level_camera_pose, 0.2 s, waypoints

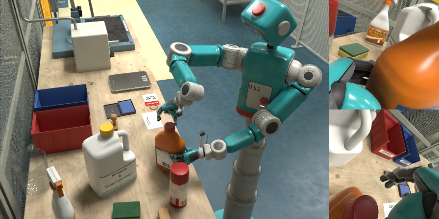R 12 740 928, -3 100 -3, -90 -2 44, 53, tips 10 0 82, 16 63 83, 4 63 83, -6 27 44, -14 26 40. L 43 874 908, -79 26 56, 58 0 82, 51, tips 11 9 81, 15 -52 83, 2 -52 84, -8 -52 81, -18 -54 73. Camera 988, 0 60 80, 100 0 0
R503685482497600497410498544053t500500500i500500500m500500500r500500500l500500500 L511718477421526556558500582051t500500500i500500500m500500500r500500500l500500500

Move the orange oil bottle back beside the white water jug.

R505685482495600492403497522055t500498500i500501500m500501500 L511718477421526556558500582037t501468500i498524492m501513496r500508499
